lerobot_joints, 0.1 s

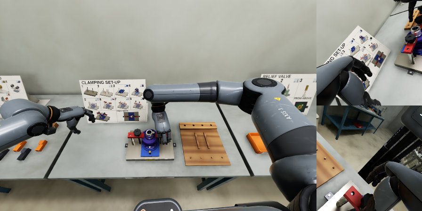R joints 77 39 -82 98 116 -94 -116, 426 -54 156, -1 -1 -100, -99 -14 1, 73, tips 17 -5 124, 27 85 125, 6 84 125, -13 40 66. L joints -26 92 12 132 79 -40 7, 459 321 223, 0 0 -100, -85 53 0, 57, tips 17 -10 124, 27 -84 125, 6 -84 125, -13 -40 67. Torso joints 792. Base. Head -4 47. Camera 130 -5 689, 68 -4 -73, -6 -100 0
{"right_j1.pos": 76.7, "right_j2.pos": 39.2, "right_j3.pos": -82.1, "right_j4.pos": 98.0, "right_j5.pos": 116.5, "right_j6.pos": -94.3, "right_j7.pos": -115.9, "right_grip.pos": 76, "right_thumb_x.pos": 16.9, "right_thumb_y.pos": -5.1, "right_thumb_z.pos": 123.7, "right_index_x.pos": 27.0, "right_index_y.pos": 85.0, "right_index_z.pos": 124.9, "right_middle_x.pos": 5.6, "right_middle_y.pos": 84.0, "right_middle_z.pos": 124.7, "right_ring_x.pos": -13.1, "right_ring_y.pos": 40.2, "right_ring_z.pos": 66.3, "left_j1.pos": -26.5, "left_j2.pos": 92.4, "left_j3.pos": 11.5, "left_j4.pos": 132.4, "left_j5.pos": 79.4, "left_j6.pos": -40.5, "left_j7.pos": 6.7, "left_grip.pos": 60, "left_thumb_x.pos": 16.6, "left_thumb_y.pos": -9.9, "left_thumb_z.pos": 123.8, "left_index_x.pos": 26.9, "left_index_y.pos": -83.7, "left_index_z.pos": 124.8, "left_middle_x.pos": 5.6, "left_middle_y.pos": -83.7, "left_middle_z.pos": 124.8, "left_ring_x.pos": -13.1, "left_ring_y.pos": -40.0, "left_ring_z.pos": 66.7, "t1.pos": 792.0, "forward.pos": 0.0, "left.pos": 0.0, "turn_left.pos": 0.0, "pan.pos": -3.7, "tilt.pos": 46.9}

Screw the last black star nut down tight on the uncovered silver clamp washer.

{"right_j1.pos": 77.5, "right_j2.pos": 36.3, "right_j3.pos": -81.6, "right_j4.pos": 93.4, "right_j5.pos": 116.6, "right_j6.pos": -95.6, "right_j7.pos": -117.2, "right_grip.pos": 72, "right_thumb_x.pos": 16.9, "right_thumb_y.pos": -2.1, "right_thumb_z.pos": 124.7, "right_index_x.pos": 27.0, "right_index_y.pos": 83.9, "right_index_z.pos": 124.9, "right_middle_x.pos": 5.6, "right_middle_y.pos": 82.3, "right_middle_z.pos": 124.7, "right_ring_x.pos": -13.2, "right_ring_y.pos": 40.2, "right_ring_z.pos": 66.4, "left_j1.pos": -26.6, "left_j2.pos": 92.3, "left_j3.pos": 11.9, "left_j4.pos": 132.6, "left_j5.pos": 79.5, "left_j6.pos": -40.6, "left_j7.pos": 6.8, "left_grip.pos": 60, "left_thumb_x.pos": 16.7, "left_thumb_y.pos": -9.4, "left_thumb_z.pos": 123.8, "left_index_x.pos": 26.8, "left_index_y.pos": -83.9, "left_index_z.pos": 124.8, "left_middle_x.pos": 5.6, "left_middle_y.pos": -84.2, "left_middle_z.pos": 124.8, "left_ring_x.pos": -13.1, "left_ring_y.pos": -39.9, "left_ring_z.pos": 66.8, "t1.pos": 791.1, "forward.pos": 0.0, "left.pos": 0.0, "turn_left.pos": 0.0, "pan.pos": -3.7, "tilt.pos": 46.9}
